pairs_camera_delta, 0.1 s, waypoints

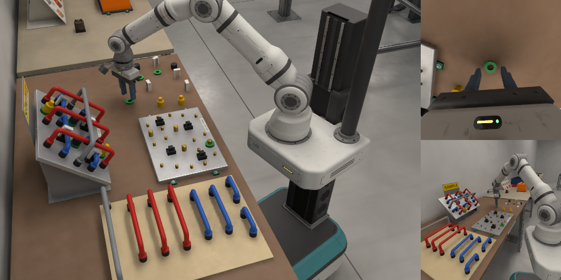R -316 -178 1681, 1 76 65, -74 -43 52, 44. Base. Camera 978, 0 -77 -64

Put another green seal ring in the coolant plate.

position x=+0 y=+7 z=+4 rotation rx=-0.3 ry=-0.6 rz=-0.4 | base forward=+0 left=+0 turn_left=+0.0
